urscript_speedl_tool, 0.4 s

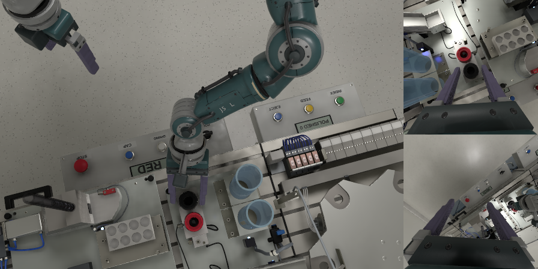R -226 622 304, 0 100 0, 87 0 -50, 80. L -31 860 81, -3 85 -53, -100 0 5, 52. Camera 1733, 0 97 25, 100 0 0

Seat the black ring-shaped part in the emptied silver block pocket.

speedl(in_tool([0.000, 0.000, 0.000, 0.00, 0.00, 0.00]), a=5) # right
rq_move(0) # right
speedl(in_tool([0.007, 0.025, -0.169, 0.00, 0.00, 0.00]), a=5) # left
rq_move(0) # left
